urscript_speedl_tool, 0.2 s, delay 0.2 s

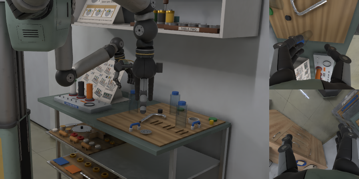R 36 290 1030, 0 100 0, 4 0 100, 126, tips 0 -75 145, 23 74 147, 0 74 147, -23 74 147. L -44 407 1830, 21 97 10, -78 23 -59, 60, tips 0 39 144, 23 -38 146, 0 -38 147, -23 -38 146. Base. Camera 614, 1 23 97, 100 -2 0

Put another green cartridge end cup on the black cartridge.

speedl(in_tool([-0.007, -0.001, 0.003, 0.00, 0.00, 0.00]), a=5) # right
rq_move(0) # right
set_thumb([0.000, 0.000, 0.000]) # right
set_index([0.000, 0.000, 0.000]) # right
set_middle([0.000, 0.000, 0.000]) # right
set_ring([0.000, 0.000, 0.000]) # right
speedl(in_tool([0.004, -0.003, 0.003, 0.00, 0.00, 0.00]), a=5) # left
rq_move(134) # left
set_thumb([0.000, 0.000, 0.000]) # left
set_index([0.000, 0.000, 0.000]) # left
set_middle([0.000, 0.000, 0.000]) # left
set_ring([0.000, 0.000, 0.000]) # left
set_base([0.228, -0.037, 0.00])
